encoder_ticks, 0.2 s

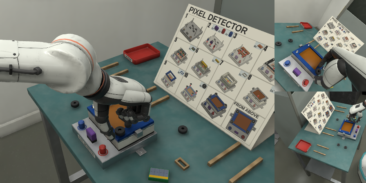R joints 28 -24 130 10 49 -51, 456 -124 96, -1 1 -100, 100 -4 -1, 22, tips 22 36 177, 21 97 178, 9 61 105, -14 57 94, -30 55 85. Torso joints 355. Base. Camera 68 -517 611, 61 52 -59, 64 -77 -2
2369,1780,3525,2163,2609,1464,22,22,36,177,21,97,178,9,61,105,-14,57,94,-30,55,85,355,0,0,2048

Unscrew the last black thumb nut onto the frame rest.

2315,1752,3545,2028,2554,1738,22,22,36,177,21,96,178,9,62,105,-14,57,93,-30,55,85,355,0,0,2048
